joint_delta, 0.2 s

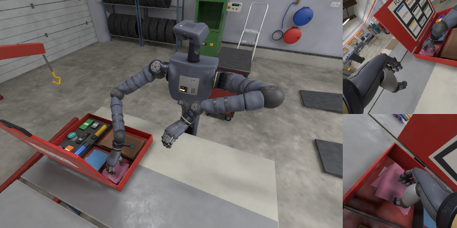R joints 43 52 -71 86 29 -43 58, 580 -319 22, 1 0 -100, 100 -7 1, 52, tips 15 14 124, 21 82 125, 4 82 125, -13 79 122, -28 83 110. L joints 114 33 -116 124 51 -44 75, 479 4 318, 14 -11 -98, -77 62 -18, 39, tips 15 -20 124, 21 -74 125, 4 -74 126, -13 -74 122, -27 -77 109. Torso joints 807. Base. Camera 972 177 982, -70 -24 -67, -33 95 1

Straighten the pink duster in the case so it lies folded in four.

R498499499497497503501513t500491500i500504500m500506500r500507500l500504499 L500499500499501500499501t500500500i500500500m500500500r500500500l500500500 B500500500
